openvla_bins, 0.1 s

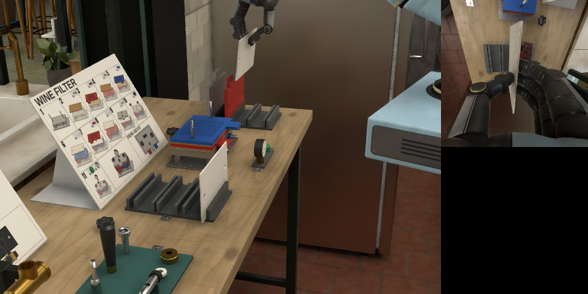R 84 -327 1797, -22 86 46, -93 -33 18, 0, tips 0 -11 175, 30 10 177, 0 10 177, -30 9 178. Camera 684, -2 -92 -39

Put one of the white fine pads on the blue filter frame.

124 134 119 133 122 141 1 128 128 128 128 128 128 128 128 128 128 128 128
